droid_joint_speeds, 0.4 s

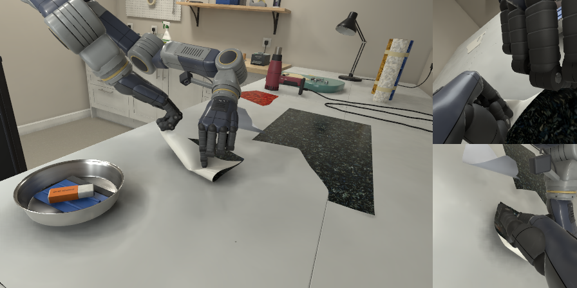R joints -59 94 106 80 -57 -69 -87, 539 50 58, 1 2 -100, 57 82 2, 0, tips 63 96 79, 23 74 100, 6 77 105, -13 71 100, -31 62 87. L joints 10 68 -43 26 87 -70 -75, 676 67 21, 7 -22 -97, -29 93 -23, 0, tips 21 -44 80, 17 -49 124, 6 -43 75, -10 -40 66, -22 -39 60. Torso joints 593. Camera 897 -363 282, -39 83 -41, 88 46 9

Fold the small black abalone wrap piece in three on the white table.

[0.09, -0.11, 0.01, -0.32, -0.02, 0.07, 0.12, 1.00, -0.016, 0.008, -0.002, 0.000, -0.013, -0.007, -0.001, -0.015, -0.008, 0.000, -0.005, -0.005, 0.001, -0.005, -0.003, -0.01, 0.00, 0.00, -0.01, 0.00, 0.01, 0.00, 1.00, 0.000, 0.000, 0.000, 0.000, 0.000, -0.001, 0.000, 0.000, 0.000, 0.000, 0.000, 0.000, 0.000, 0.000, 0.000, 0.000]
